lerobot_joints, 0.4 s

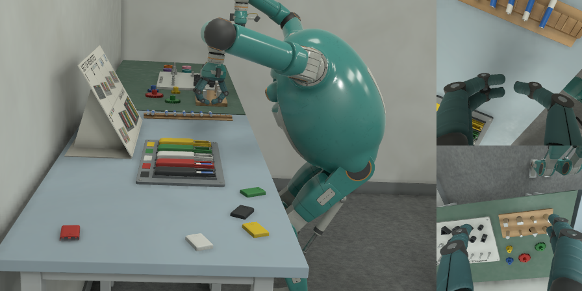R joints -40 94 104 121 -60 115 126, 283 -420 230, 0 0 -100, 0 100 0, 126, tips 0 -75 146, 12 74 147, -12 74 147. L joints 129 63 -83 131 -80 84 -60, 385 104 83, 9 5 -100, -90 -42 -10, 12, tips 0 15 129, 12 -14 131, -12 -14 131. Torso joints 357. Base. Camera 347 2093 537, 0 -96 -29, -100 -2 6
{"right_j1.pos": -39.9, "right_j2.pos": 93.9, "right_j3.pos": 104.0, "right_j4.pos": 120.6, "right_j5.pos": -60.3, "right_j6.pos": 114.8, "right_j7.pos": 126.4, "right_grip.pos": 100, "right_thumb_x.pos": 0.0, "right_thumb_y.pos": -74.9, "right_thumb_z.pos": 145.6, "right_index_x.pos": 11.5, "right_index_y.pos": 73.6, "right_index_z.pos": 146.7, "right_middle_x.pos": -11.5, "right_middle_y.pos": 73.6, "right_middle_z.pos": 146.7, "left_j1.pos": 128.9, "left_j2.pos": 63.2, "left_j3.pos": -83.2, "left_j4.pos": 131.1, "left_j5.pos": -80.4, "left_j6.pos": 84.0, "left_j7.pos": -59.7, "left_grip.pos": 10, "left_thumb_x.pos": 0.0, "left_thumb_y.pos": 15.5, "left_thumb_z.pos": 129.4, "left_index_x.pos": 11.5, "left_index_y.pos": -13.9, "left_index_z.pos": 131.0, "left_middle_x.pos": -11.5, "left_middle_y.pos": -13.7, "left_middle_z.pos": 130.7, "t1.pos": 357.2, "forward.pos": 0.0, "left.pos": 0.0, "turn_left.pos": 0.0}

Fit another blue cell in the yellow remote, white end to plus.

{"right_j1.pos": -39.9, "right_j2.pos": 93.9, "right_j3.pos": 104.1, "right_j4.pos": 120.6, "right_j5.pos": -60.2, "right_j6.pos": 114.8, "right_j7.pos": 126.5, "right_grip.pos": 100, "right_thumb_x.pos": 0.0, "right_thumb_y.pos": -74.9, "right_thumb_z.pos": 145.6, "right_index_x.pos": 11.5, "right_index_y.pos": 73.6, "right_index_z.pos": 146.8, "right_middle_x.pos": -11.5, "right_middle_y.pos": 73.6, "right_middle_z.pos": 146.8, "left_j1.pos": 131.2, "left_j2.pos": 42.6, "left_j3.pos": -83.1, "left_j4.pos": 119.6, "left_j5.pos": -82.9, "left_j6.pos": 83.2, "left_j7.pos": -63.7, "left_grip.pos": 10, "left_thumb_x.pos": 0.0, "left_thumb_y.pos": 15.9, "left_thumb_z.pos": 129.4, "left_index_x.pos": 11.5, "left_index_y.pos": -13.9, "left_index_z.pos": 130.7, "left_middle_x.pos": -11.5, "left_middle_y.pos": -14.0, "left_middle_z.pos": 130.8, "t1.pos": 356.9, "forward.pos": -0.1, "left.pos": 0.2, "turn_left.pos": 0.0}
